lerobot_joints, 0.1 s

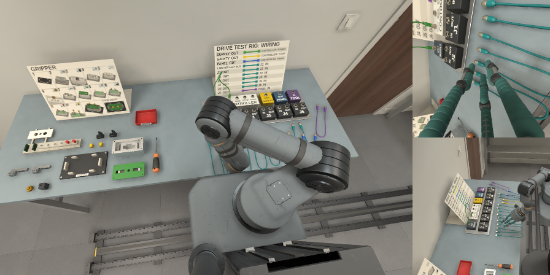R joints 71 -130 73 137 61 -67 -100, 399 0 64, 62 -8 -78, -48 -82 -30, 31. Torso joints 888. Base. Head -8 62. Camera 4 162 902, 46 -7 -88, -14 -99 0
{"j1.pos": 70.7, "j2.pos": -129.5, "j3.pos": 73.4, "j4.pos": 136.5, "j5.pos": 61.5, "j6.pos": -66.5, "j7.pos": -99.9, "grip.pos": 24, "t1.pos": 887.8, "forward.pos": 0.0, "left.pos": 0.0, "turn_left.pos": 0.0, "pan.pos": -8.1, "tilt.pos": 62.0}

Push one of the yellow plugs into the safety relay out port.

{"j1.pos": 71.0, "j2.pos": -129.6, "j3.pos": 73.4, "j4.pos": 136.7, "j5.pos": 61.2, "j6.pos": -66.9, "j7.pos": -99.7, "grip.pos": 24, "t1.pos": 887.8, "forward.pos": -1.3, "left.pos": -47.6, "turn_left.pos": 0.0, "pan.pos": -8.2, "tilt.pos": 62.0}
